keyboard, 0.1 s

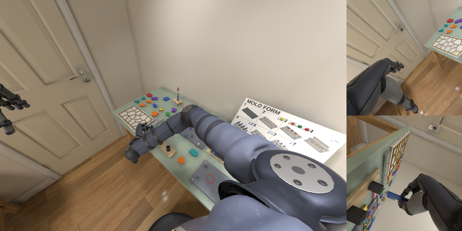R -137 555 468, 64 31 70, -73 -1 68, 1, tips 15 35 124, 16 57 125, 6 45 63, -10 42 56, -22 42 51. L -441 225 235, 0 100 0, 51 0 -86, 96, tips 15 12 123, 21 -106 124, 4 -106 125, -13 -107 122, -28 -104 102. Base. Head -31 44. Camera 664, 0 69 73, 100 0 0

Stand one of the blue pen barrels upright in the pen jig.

R> f4 x1
